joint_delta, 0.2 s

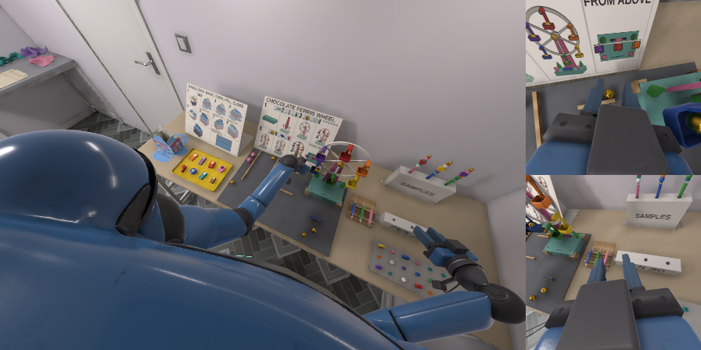R joints 47 -1 120 51 -88 -53, 480 -392 219, 80 28 -53, 33 -94 0, 33. L joints -11 18 77 8 -54 -12, 679 73 68, 62 -24 -74, -36 -93 0, 36. Torso joints 710. Base. Camera 93 31 823, 49 24 -84, 44 -90 0

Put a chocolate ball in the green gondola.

L500503474502523497500 B500500500
